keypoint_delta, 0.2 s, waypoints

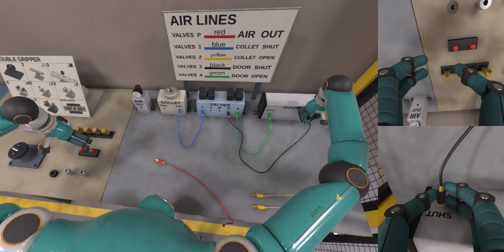R 458 677 435, 14 98 15, -99 13 7, 8, tips 0 -13 145, 12 11 147, -12 12 146. L -458 568 302, 2 99 10, -96 -1 29, 40, tips 0 29 145, 12 -28 147, -12 -28 146. Base. Camera 732, -7 85 53, 100 8 0

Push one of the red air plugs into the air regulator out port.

R500500500506499499496500500t500497500i500504500m500504500 L500500500504500499496500501t500500500i500499500m500500500 B500500500
